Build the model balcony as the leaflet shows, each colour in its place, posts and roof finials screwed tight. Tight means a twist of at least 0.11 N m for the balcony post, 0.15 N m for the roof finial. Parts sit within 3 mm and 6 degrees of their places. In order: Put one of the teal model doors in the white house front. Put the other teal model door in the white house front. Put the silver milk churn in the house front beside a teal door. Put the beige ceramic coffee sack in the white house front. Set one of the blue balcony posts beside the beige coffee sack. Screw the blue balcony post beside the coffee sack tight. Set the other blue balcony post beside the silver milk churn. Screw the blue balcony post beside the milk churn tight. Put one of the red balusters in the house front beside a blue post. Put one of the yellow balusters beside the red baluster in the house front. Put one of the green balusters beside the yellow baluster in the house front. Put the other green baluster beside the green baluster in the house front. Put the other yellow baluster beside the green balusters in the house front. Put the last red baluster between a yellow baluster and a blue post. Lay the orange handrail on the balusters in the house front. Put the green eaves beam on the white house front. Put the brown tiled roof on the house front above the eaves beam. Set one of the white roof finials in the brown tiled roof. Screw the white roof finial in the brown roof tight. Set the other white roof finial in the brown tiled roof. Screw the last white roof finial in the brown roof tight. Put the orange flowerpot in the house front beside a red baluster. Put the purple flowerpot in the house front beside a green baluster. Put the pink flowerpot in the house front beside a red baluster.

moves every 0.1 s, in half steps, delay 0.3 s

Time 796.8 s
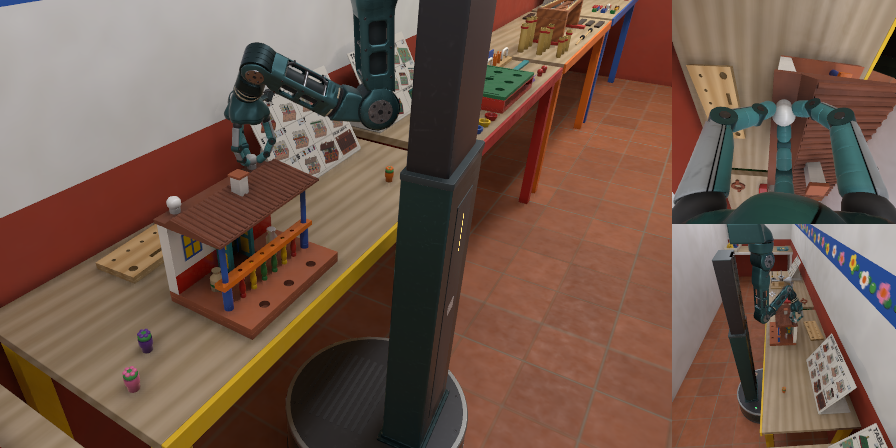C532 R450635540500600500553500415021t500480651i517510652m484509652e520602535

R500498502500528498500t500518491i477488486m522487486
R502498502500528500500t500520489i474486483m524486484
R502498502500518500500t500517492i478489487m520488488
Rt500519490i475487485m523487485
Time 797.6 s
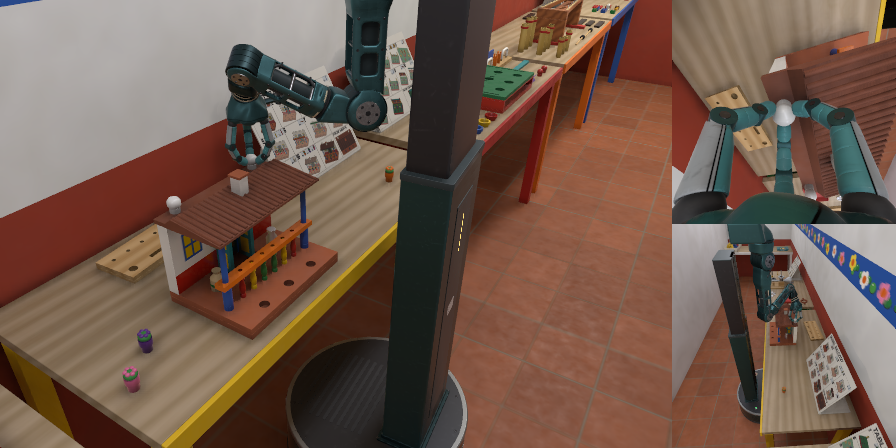C532 R450635540500600500521500402021t500480652i517510652m484509652e514603534

Rt500499500i501500500m499500500
Rt500499500
Rt500498500i501501500m499501500
Ri501501499m499501499
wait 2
R500500500500496500500
R500500500500476500500
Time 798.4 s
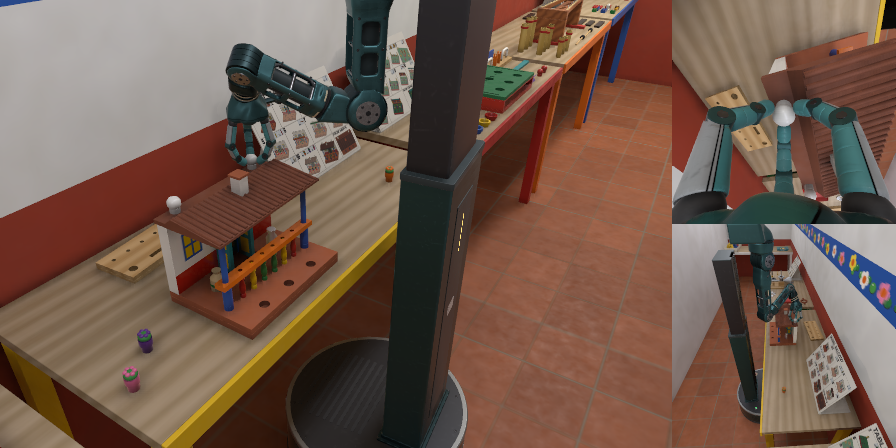C532 R450635540500600500521500402027t500477652i519511652m481511652e514603534

R500500500500454500500
R500500500500432500500
R500500500500416500500i501501500
R500500500500410502500
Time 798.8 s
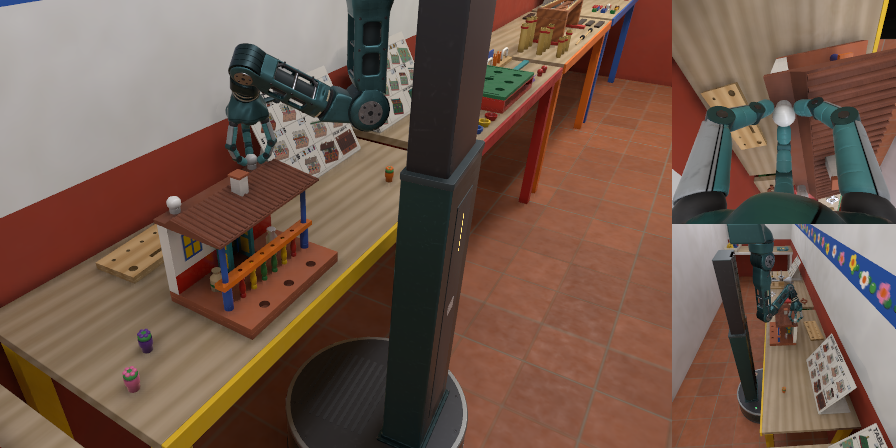C532 R450635540500600500533500406028t500477652i519511651m481511652e515603535

R500498500498412502500
R500498500498426502500
R498500500500444502500m499500501
R498500500500468502500i500500501
